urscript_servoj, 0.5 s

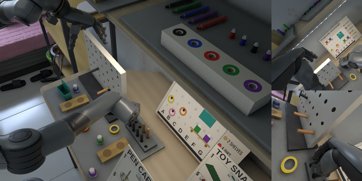R joints 82 44 -92 61 120 -38 -31, 729 -146 65, 0 -1 -100, 63 78 0, 10, tips 17 32 123, 25 58 125, 6 58 125, -13 40 66. L joints 97 32 -53 83 63 -99 65, 630 -38 432, 0 0 -100, -100 0 0, 96, tips 17 13 122, 29 -106 123, 6 -107 125, -18 -107 121. Torso joints 730. Camera 476 -727 921, 30 62 -73, 90 -44 0
servoj([1.4247, 0.7673, -1.6139, 1.0728, 2.0949, -0.6593, -0.5451]) # right
rq_move(229) # right
set_thumb([0.017, 0.032, 0.123]) # right
set_index([0.025, 0.058, 0.125]) # right
set_middle([0.006, 0.058, 0.125]) # right
set_ring([-0.013, 0.040, 0.066]) # right
servoj([1.6933, 0.5566, -0.9322, 1.4562, 1.0989, -1.7311, 1.1343]) # left
rq_move(0) # left
set_thumb([0.017, 0.013, 0.122]) # left
set_index([0.029, -0.106, 0.123]) # left
set_middle([0.006, -0.107, 0.125]) # left
set_ring([-0.018, -0.107, 0.121]) # left
set_torso([0.730])

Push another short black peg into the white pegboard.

servoj([1.4464, 0.7895, -1.6241, 1.1046, 2.0954, -0.6608, -0.5315]) # right
rq_move(255) # right
set_thumb([0.018, 0.042, 0.120]) # right
set_index([0.024, 0.051, 0.123]) # right
set_middle([0.006, 0.051, 0.122]) # right
set_ring([-0.013, 0.040, 0.064]) # right
servoj([1.6885, 0.5585, -0.9331, 1.4636, 1.0969, -1.7302, 1.1382]) # left
set_torso([0.732])
